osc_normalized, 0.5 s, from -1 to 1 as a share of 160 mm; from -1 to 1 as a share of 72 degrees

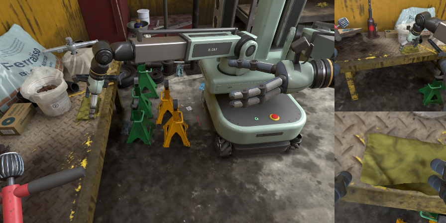R 268 -836 499, 0 -44 -90, -98 -20 9, 99, tips 0 -59 145, 12 58 146, -12 58 146. L 540 -370 759, -27 -95 -18, -96 28 0, 126, tips 0 75 145, 12 -74 147, -12 -74 147. Camera 916 -546 1024, -73 3 -68, 8 100 -4

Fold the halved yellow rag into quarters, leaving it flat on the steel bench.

[-0.018, 0.002, -0.017, -0.019, -0.016, -0.139, -0.59, 0.000, 0.000, 0.000, 0.000, 0.000, 0.000, 0.000, 0.000, 0.000, 0.000, 0.000, 0.000, 0.000, 0.000, 0.000, -1.00, 0.000, 0.000, 0.000, 0.000, 0.000, 0.000, 0.000, 0.000, 0.000]
